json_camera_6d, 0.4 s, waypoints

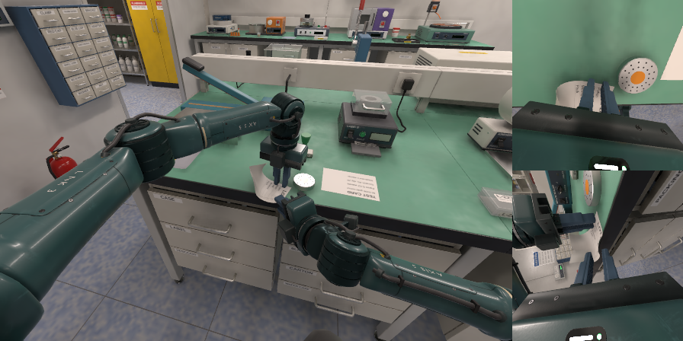R 60 80 523, -33 -25 91, 29 89 35, 18. L 69 30 618, 1 79 62, 87 29 -39, 13. Head 15 38. Camera 1266, 0 -79 -61
{"right": {"position": [0.060, 0.080, 0.523], "rotation": [0.899, -0.379, 0.221, 0.291, 0.892, 0.346], "gripper": 0.018}, "left": {"position": [0.069, 0.030, 0.618], "rotation": [0.485, -0.542, 0.686, 0.874, 0.292, -0.388], "gripper": 0.013}, "head": [0.261, 0.664]}

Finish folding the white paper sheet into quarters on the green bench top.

{"right": {"position": [0.059, 0.079, 0.532], "rotation": [0.899, -0.379, 0.221, 0.291, 0.893, 0.344], "gripper": 0.018}, "left": {"position": [0.068, 0.035, 0.623], "rotation": [0.485, -0.541, 0.687, 0.874, 0.288, -0.390], "gripper": 0.014}, "head": [0.261, 0.664]}
